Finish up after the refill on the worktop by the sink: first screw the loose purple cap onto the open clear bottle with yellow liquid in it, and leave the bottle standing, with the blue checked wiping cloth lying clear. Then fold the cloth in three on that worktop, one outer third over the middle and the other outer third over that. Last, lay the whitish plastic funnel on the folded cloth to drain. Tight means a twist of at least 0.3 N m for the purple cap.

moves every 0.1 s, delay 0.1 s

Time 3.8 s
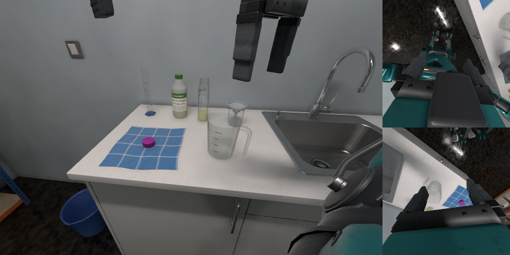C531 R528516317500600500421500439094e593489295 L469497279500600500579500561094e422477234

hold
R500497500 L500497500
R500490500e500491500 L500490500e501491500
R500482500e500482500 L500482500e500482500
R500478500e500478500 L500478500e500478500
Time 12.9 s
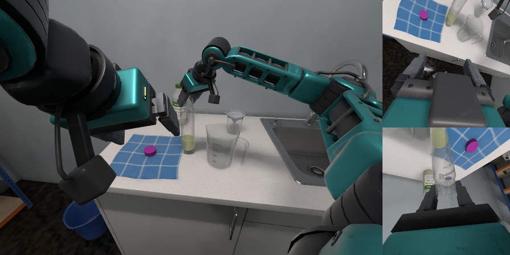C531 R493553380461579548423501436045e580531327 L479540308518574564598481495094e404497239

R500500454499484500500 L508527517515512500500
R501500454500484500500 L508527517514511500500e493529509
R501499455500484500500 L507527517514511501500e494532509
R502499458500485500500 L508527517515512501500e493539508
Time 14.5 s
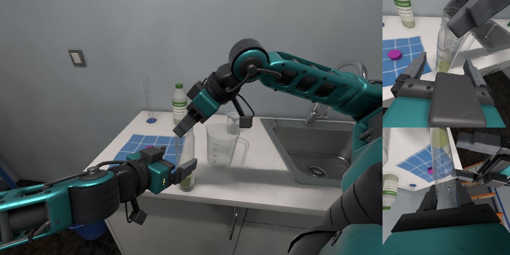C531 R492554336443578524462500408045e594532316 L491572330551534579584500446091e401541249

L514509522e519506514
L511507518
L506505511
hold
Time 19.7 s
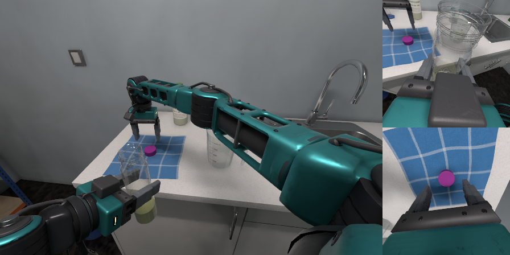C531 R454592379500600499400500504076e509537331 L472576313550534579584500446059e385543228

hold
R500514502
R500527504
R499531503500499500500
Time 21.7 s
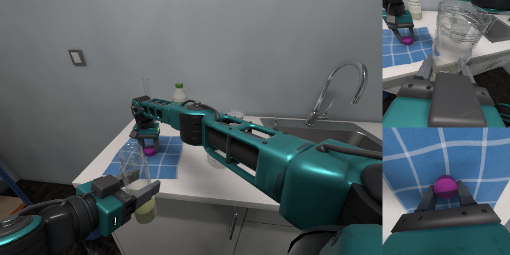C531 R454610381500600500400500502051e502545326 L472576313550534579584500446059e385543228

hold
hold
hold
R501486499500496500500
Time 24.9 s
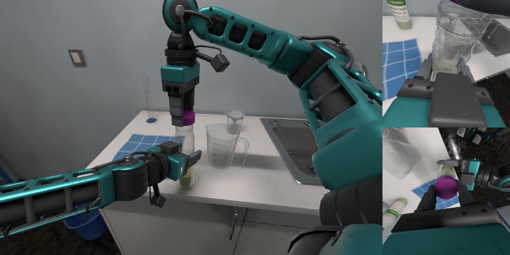C531 R493547335499600500462500408051e564515332 L497576341550534579584500446059e410542256

R500506500
R500506500
R500506500
R500506500
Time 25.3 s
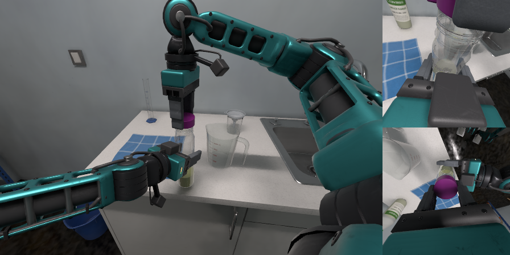C531 R493549335499600500462500408051e564516332 L497577341550534579584500446059e410542256

R501507500
R501499499 L500499500500500500500
hold
hold
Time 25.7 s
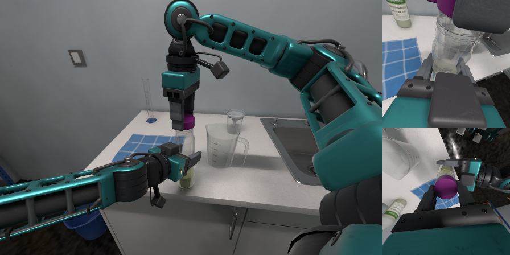C531 R493550335499600500461500408051e564516332 L497577341550534579584500446059e411543256

R500501500
hold
hold
R500501500
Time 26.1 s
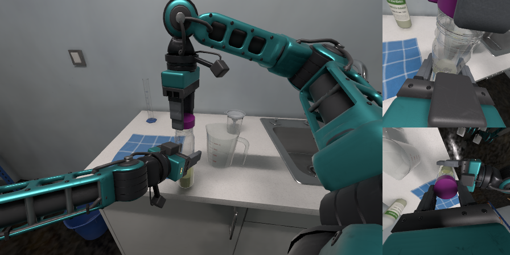C531 R493550335499600500462500408051e564516332 L497577341550534579584500446059e410543256

R500502500
R500503500
hold
hold
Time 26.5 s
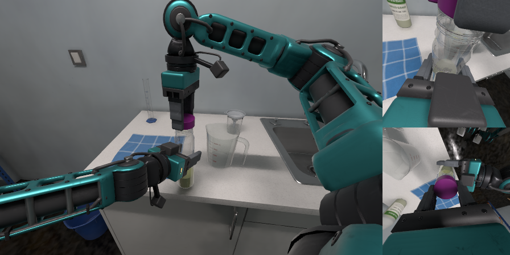C531 R493550335499600500462500408051e564516332 L497577341550535579584500446059e410543256

R500503499
R500503500
hold
R501503500
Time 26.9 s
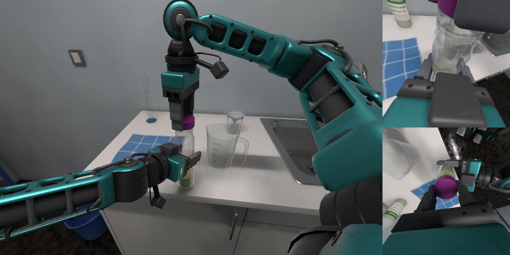C531 R493550335499600501462500408051e564516332 L497577341550534579584500447059e410543256

R502503499
R501503499
R499503499
hold
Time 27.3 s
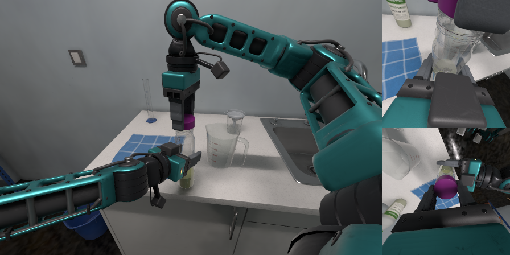C531 R493550335499600501462500408051e564516332 L497577341550535579584500446059e410543256

hold
hold
hold
hold
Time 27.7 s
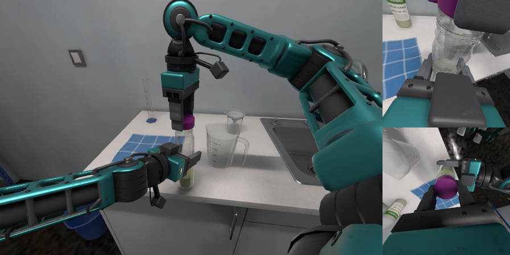C531 R493550335499600501462500408051e564516332 L497577341550534579584500446059e410543256

hold
R499503499
R499503500
hold
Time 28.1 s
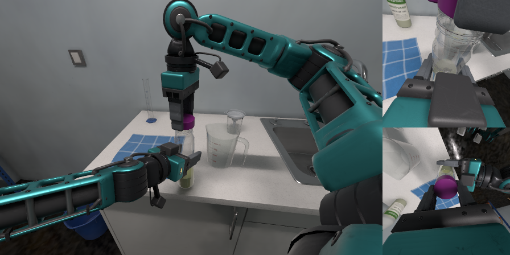C531 R493550335499600501462500408051e564516332 L497577341550534579585499447059e410543256

R501504501
R501503501
R501503501
R501503500500500499500
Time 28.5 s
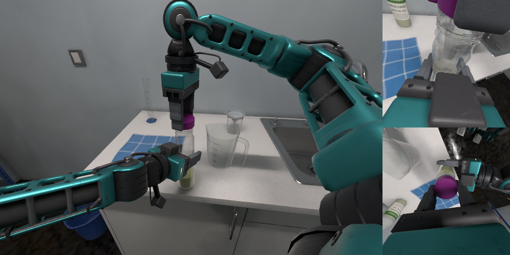C531 R493550336499600500462500408051e564516332 L497577341550535579584499447059e410543256

hold
hold
hold
hold
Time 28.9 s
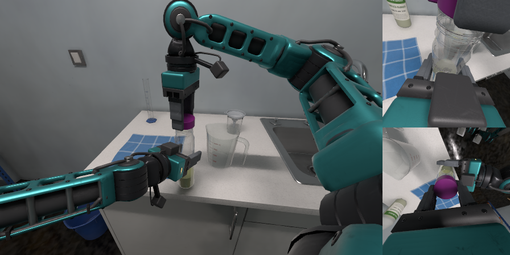C531 R493550336499600500462500408051e564516332 L497577341550535579584499446059e411543256

R501503500
R502503500
hold
R502503499
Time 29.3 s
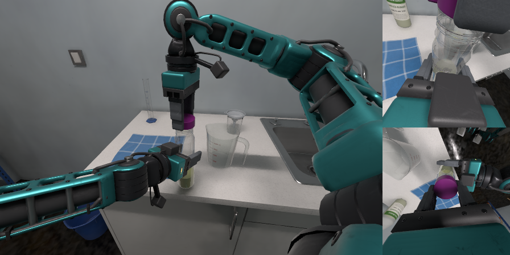C531 R493550336499600500462500408051e564516332 L497577341550535579584500446059e411543256

hold
R501503498
hold
R500503498
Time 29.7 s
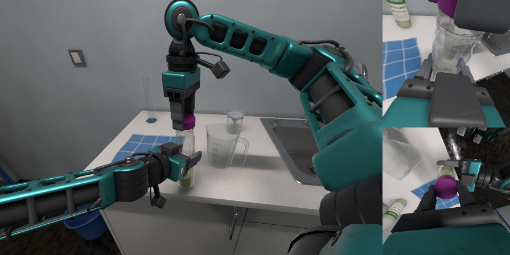C531 R494550335499600501462500408051e564517332 L497577341550534579584500446059e411543256

R499503498
hold
R499504498
R499503498 L500499500
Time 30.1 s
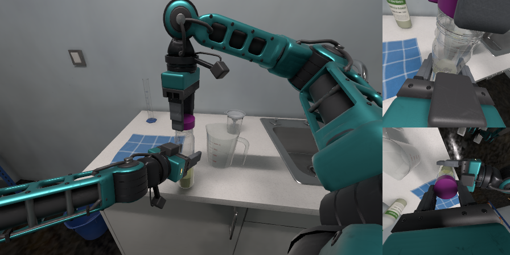C531 R493550335499600501462501408051e564516332 L497577341550534579584500446059e410544256

R498503499
hold
R499503500
R499503501
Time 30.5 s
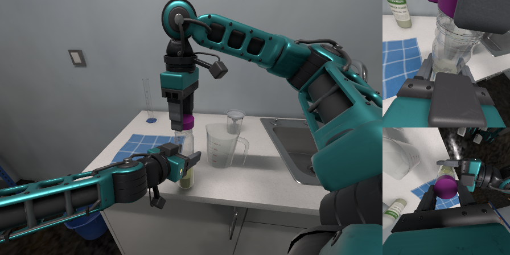C531 R493550335500600501462501408051e563516332 L497577341550534580585499447059e410544256

hold
R499503501
R500503501
R501503501
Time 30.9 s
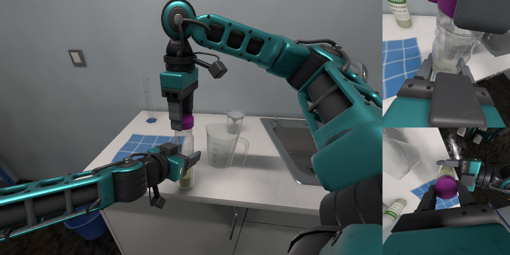C531 R493550335500600500462500408051e563516332 L497577341550534579585499447059e410543256

R501503502
R500503501
R500503499
hold
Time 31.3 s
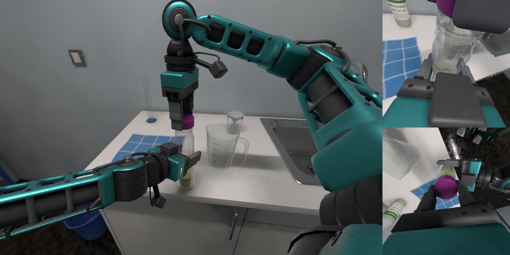C531 R493550336499600500462500408051e563517332 L497577341551535579584499447059e410543256

hold
hold
R501503501
R501503502
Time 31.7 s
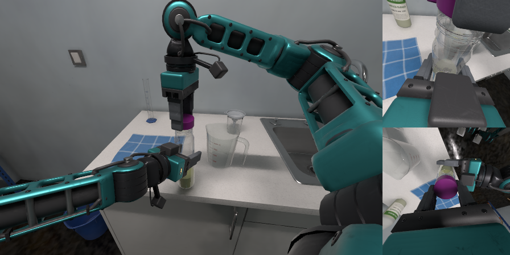C531 R493550336499600500462500408051e564517332 L497577341551534579584499447059e410543256

R502503502
hold
R503503501500500499500
R501503500
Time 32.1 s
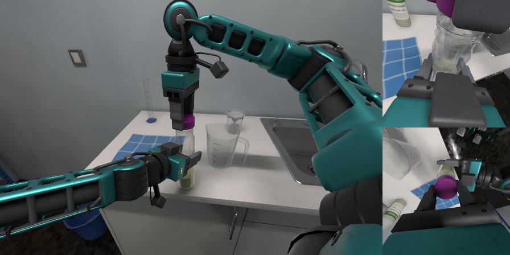C531 R493550336499600500462500408051e564517332 L497578341551535579584499446059e411542256

hold
R500504500
hold
R500503500
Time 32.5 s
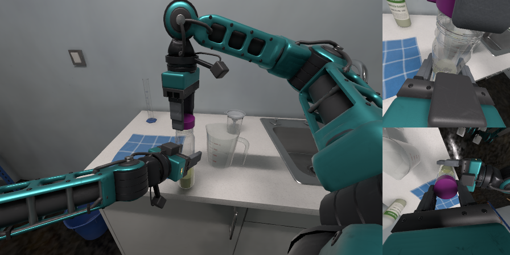C531 R493550336499600500462500407051e564517332 L497578341550535579584499446059e411543256

R501503500
R503503500
R504503500
R504503500500500499500
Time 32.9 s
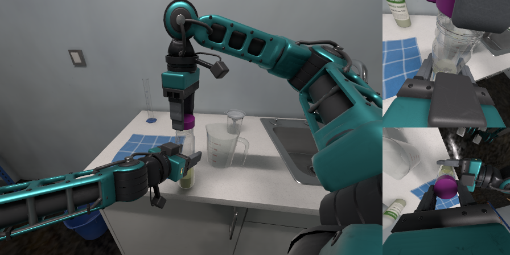C531 R493550336499600500462500407051e564517332 L498578341551535579584500446059e411543256

R503504499
R502504499
R502503498
hold
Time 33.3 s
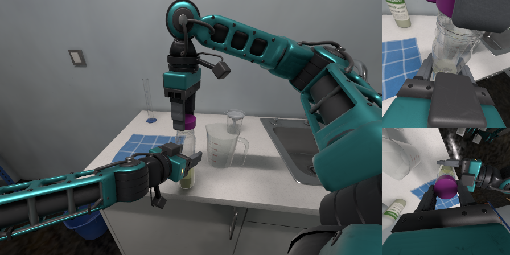C531 R494550335498600500462500407051e565517332 L498578341550535579584501446059e411543256

R501504498
R501504498
R501503498
R500503498
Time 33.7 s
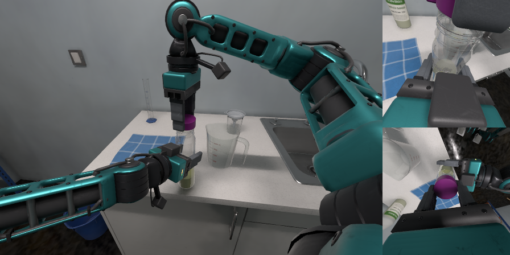C531 R494550335499600501462500408051e565517332 L498577341550534579584501446059e411543256

R500504497
R499504497
R499503498
hold
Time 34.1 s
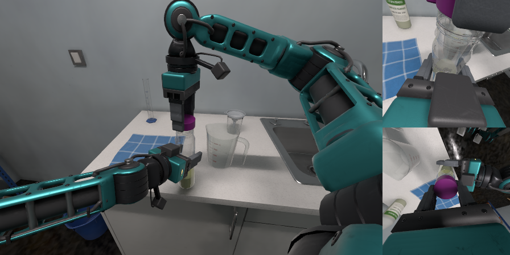C531 R493550334499600501462500407051e564517332 L498577341551533580584501446059e410544256

R500502499
R500502499
R500502500500500500500
R500503500
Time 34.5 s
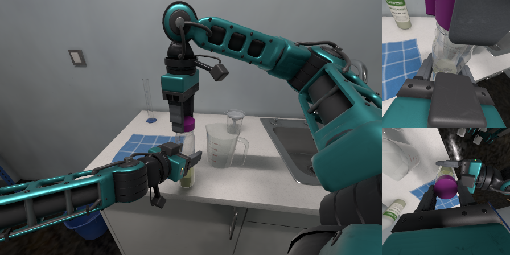C531 R493551334500600500462500407051e564517332 L498577341551534579584501446059e410543256

R500503499
R500503499
R500503500
R500504500500500500500
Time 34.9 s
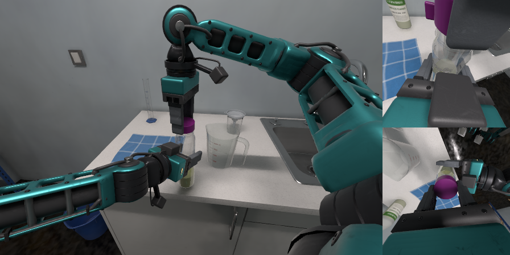C531 R493552335500600501462501407051e564517332 L498577341550534579584501446059e410543256

hold
R501504500
hold
R500504500
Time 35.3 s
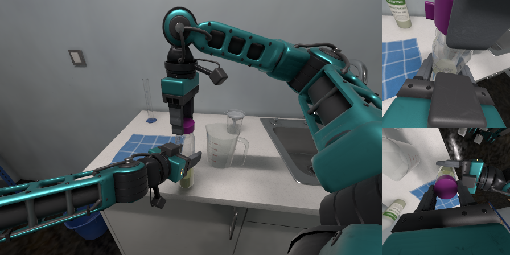C531 R493553335500600501462501407051e564518332 L497577341550534579584501446059e410543256

hold
hold
R501504499500500499500
R500500500500500500500 L500500500500500500500
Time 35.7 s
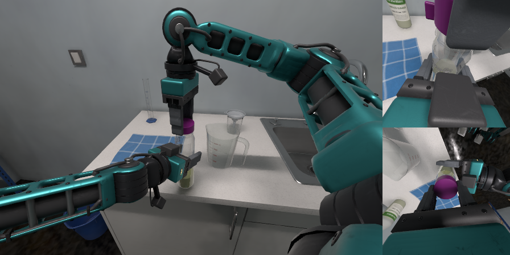C531 R493553335500600501462501407051e564518332 L497578341550534579584501446059e410543256

hold
hold
hold
hold
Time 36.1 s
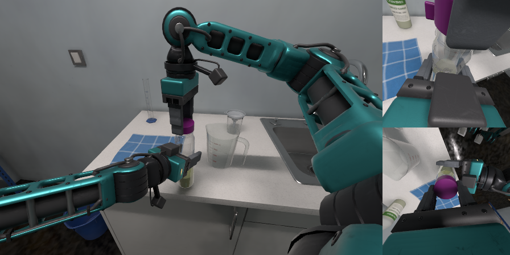C531 R493553335500600501462501407051e564518332 L497577341550534580584501446059e410544256

R500500500500522500500
R501500500500545500500
R501500500500553500500
R501500500500553500500e501494498
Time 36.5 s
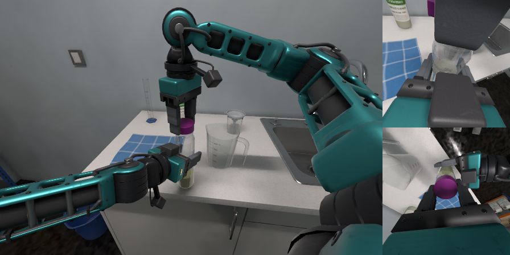C531 R493553335500600501434501425051e564518332 L497577341550534579584501446059e410544256

R501500500499553500500
R501500499499553500500
R501500499499553500500
R500500499499553500500e499495499
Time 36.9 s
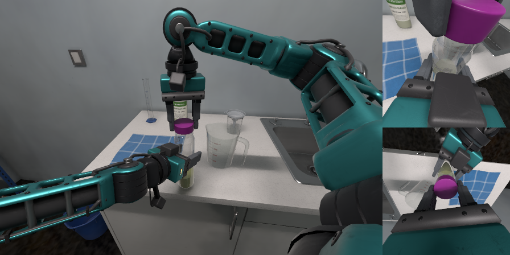C531 R493553336500600501400501495051e565516332 L497577341551534579584500446059e410544256

R500500498499553500500
R500500498499553500500
R500500498498553500500e501494498
R500500498498553500500
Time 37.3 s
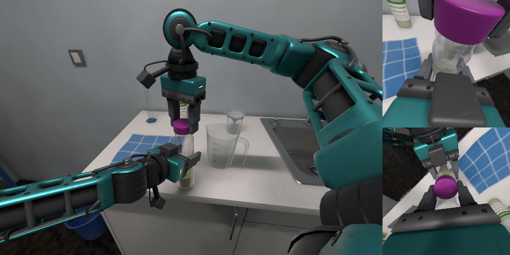C531 R494553335501600501427500569051e565515331 L497578341551534579584499446059e410544256

R499500497498553500500
R499500497498553501500
R499500498498553501500e501495498
R499499498498553501500
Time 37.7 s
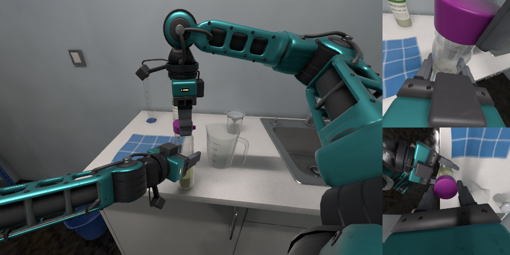C531 R494554335501600501499499600051e566513330 L497578341551535579585499447059e410543256

R498499498498553501500
R497500498498551501500
R498499499498538501500
R498499499499525501500e501496498
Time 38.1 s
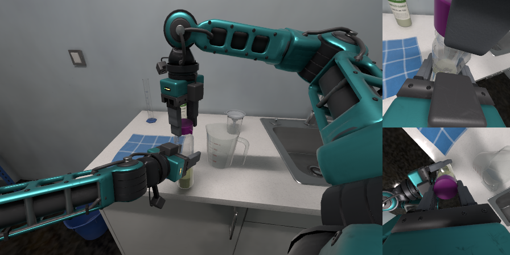C531 R494554334501600500571499571051e566511330 L497578341550535579585499447059e410543256

R498499499499519501500
R498499500499518501500
R498499500499517501500
R499499500499517502500
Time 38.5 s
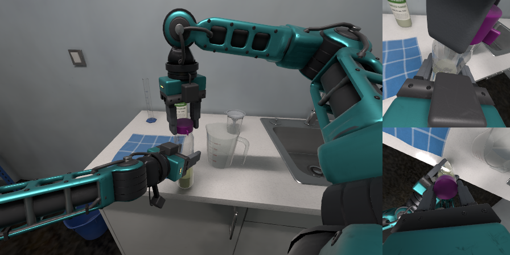C531 R494553334501600500590499544051e566509329 L497577341550535579585500447059e410543256

R499499500499517502500
R498499500499518501500
R498499500499518501500
R498499500499517501500
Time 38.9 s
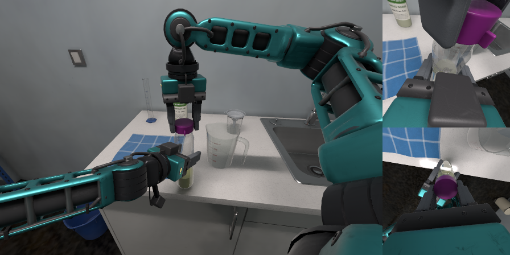C531 R494554334500600500598500518051e566509329 L497577341550535579585500447059e410542256

R499499500500517501500e502496498
R499499500500520501500
R498499500500533501500
R498500501500546501500
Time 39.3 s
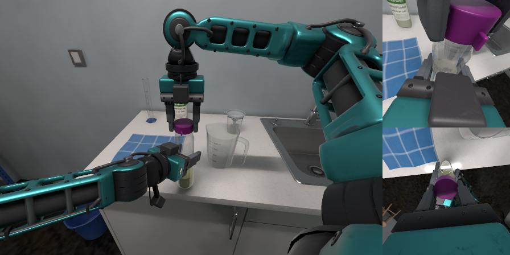C531 R494554334500600500600500490051e566508328 L497577341550535579584500446059e410543256

R498500501500552501500e502493497
R499499501500549501500
R499499501500531501500
hold
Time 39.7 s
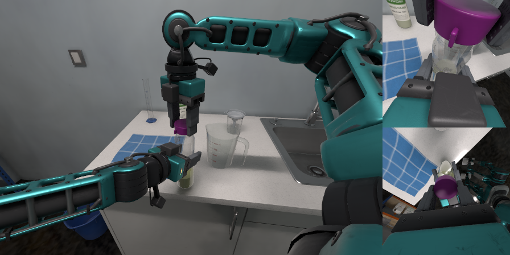C531 R493554334500600500569500427051e566506328 L497577341550534579584501446059e410543256

hold
hold
R500499500501500501529
hold
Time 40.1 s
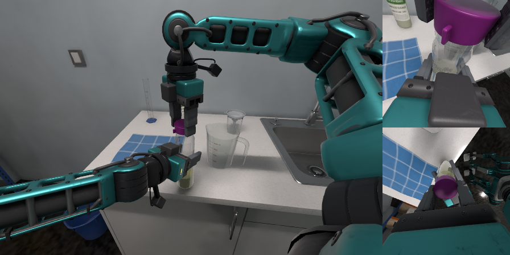C531 R493554334500600500561500421051e566506328 L497578341550535579584501446059e411543256

hold
hold
R500500500
hold
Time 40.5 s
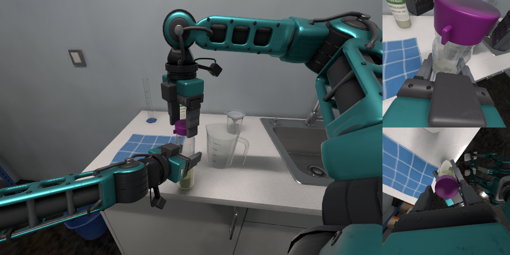C531 R493554335499600501561501421071e567506327 L497578341550534579584501446059e411544256

R500500500500496500500
R500500500500478500500
R500500500500459500500
R500500500500451500500
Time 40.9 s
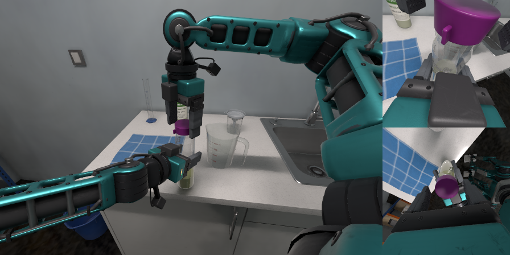C531 R493554335499600501572501431080e567506328 L497578341550534579584501446059e411544256

R500500500500449500500e499504502
R501500500500448500500
R501500499500448500500
R500500500500448500500
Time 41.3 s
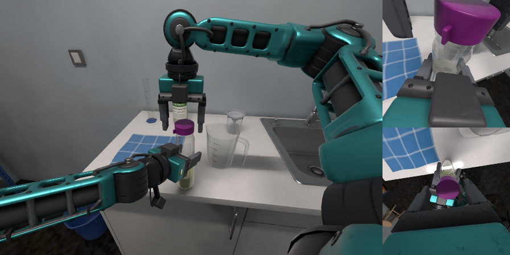C531 R493554335499600499600501500080e566509329 L497578341550534579584501446059e411544256

R500499500500448500500e498501501
R500499500501449500500
R500499500501449500500
R500500500500448500500
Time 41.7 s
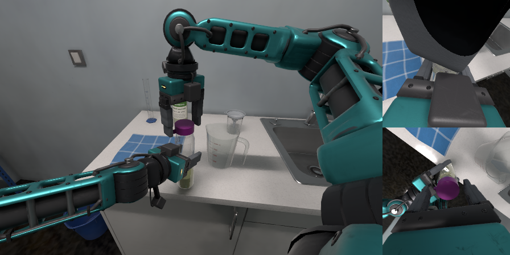C531 R493553335500600499571501571080e566510330 L497578341550534579584501446059e411544256

R500500500500448500500
R501500500500449500500e499502501
R501500500500449500500
R500499500500449500500
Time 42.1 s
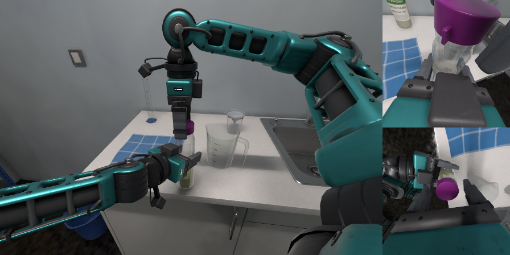C531 R493553335501600499500501600080e565513331 L497578341550534579584501446059e411544256

R500500500500452500500
R500500500500470500500
hold
hold
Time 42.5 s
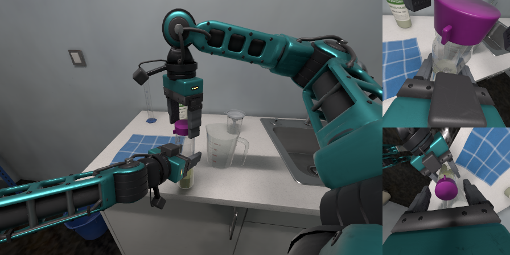C531 R493553335501600499440501580080e565515331 L497578341550534579584501446059e411544256

R500500500500500500460
R500500500500500500460
R500500500500500500460
R500500500500500500460
